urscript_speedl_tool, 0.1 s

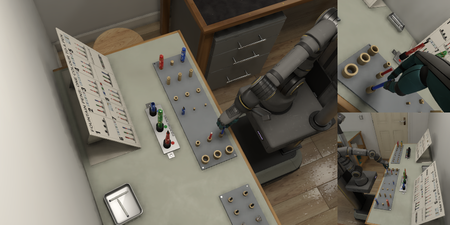R 236 1200 518, 0 100 1, -92 0 -38, 0, tips 13 32 104, 13 48 105, 5 37 56. Base. Camera 2148, 3 90 43, 100 -3 0

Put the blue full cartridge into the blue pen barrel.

speedl(in_tool([-0.083, 0.046, -0.086, 0.00, 0.00, 0.00]), a=5)
rq_move(255)
set_thumb([0.000, 0.000, 0.000])
set_index([0.000, 0.000, 0.000])
set_middle([0.000, 0.000, 0.000])
set_base([0.000, 0.000, 0.00])
